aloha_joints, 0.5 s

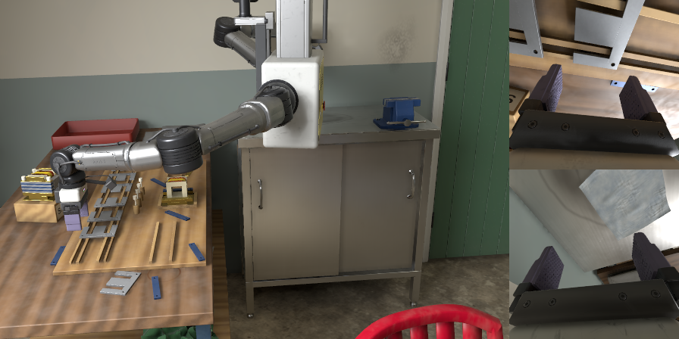R joints 115 29 69 119 67 86 29, 48 -623 283, 0 0 -100, 0 100 0, 94. L joints 80 64 -88 76 87 -81 26, 554 518 64, 0 0 -100, -24 97 0, 78. Torso joints 303. Base. Camera -167 1787 703, 16 -92 -35, -99 -16 -2
[1.390, 1.109, -1.541, 1.320, 1.527, -1.419, 0.457, 0.83, 2.013, 0.502, 1.205, 2.078, 1.168, 1.503, 0.504, 1.00, 0.303, 0.000, 0.000, 0.000]

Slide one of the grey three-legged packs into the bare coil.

[1.366, 1.091, -1.587, 1.286, 1.536, -1.354, 0.444, 0.83, 2.012, 0.503, 1.207, 2.079, 1.170, 1.501, 0.503, 1.00, 0.304, 0.000, 0.000, 0.000]
